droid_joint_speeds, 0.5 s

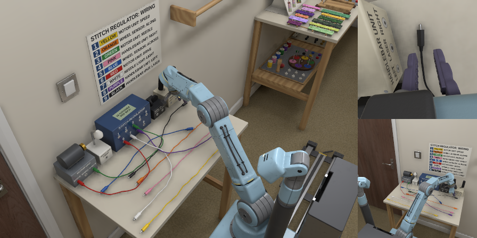R joints 15 38 -9 66 -41 80 50, 628 -285 905, 1 -41 -91, -100 -2 0, 23. Torso joints 310. Base. Camera -134 749 1939, 44 -59 -67, -80 -59 -1

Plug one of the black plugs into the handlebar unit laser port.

[0.01, 0.02, 0.00, 0.00, 0.01, -0.02, 0.02, 0.68, 0.000, 0.000, 0.000, 0.000]
